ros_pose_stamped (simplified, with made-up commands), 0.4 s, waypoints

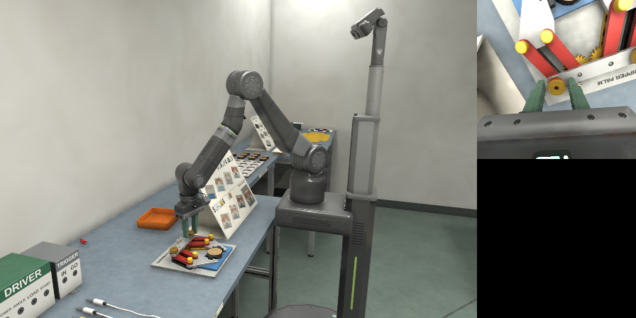R 434 349 60, -1 -1 -100, 28 96 -1, 36. Base. Camera -125 1458 644, 31 -92 -24, -95 -32 0
pose: {position: {x: 0.4340, y: 0.3495, z: 0.0602}, orientation: {x: -0.140, y: -0.990, z: 0.003, w: 0.003}}
gripper: {position: 0.0358}
base: {forward: 0.0000, left: 0.0000, turn_left: 0.000}

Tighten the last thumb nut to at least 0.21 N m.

pose: {position: {x: 0.4342, y: 0.3628, z: 0.0905}, orientation: {x: -0.220, y: -0.975, z: 0.003, w: 0.004}}
gripper: {position: 0.0398}
base: {forward: -0.0001, left: 0.0001, turn_left: 0.000}
